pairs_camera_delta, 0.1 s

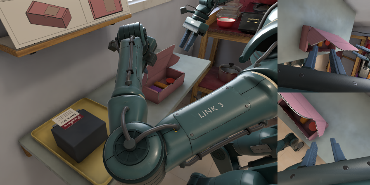R 209 -210 847, -39 83 40, -35 -54 77, 34. L 31 -95 661, 23 21 95, 47 -88 8, 30. Base. Camera 475, -2 -82 -58

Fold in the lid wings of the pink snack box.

R: position x=-4 y=-1 z=-7 rotation rx=+1.7 ry=+3.6 rz=-0.1 grip=-4 | L: position x=+0 y=-1 z=+2 rotation rx=-2.8 ry=-0.4 rz=+8.1 | base forward=+0 left=+0 turn_left=+0.0
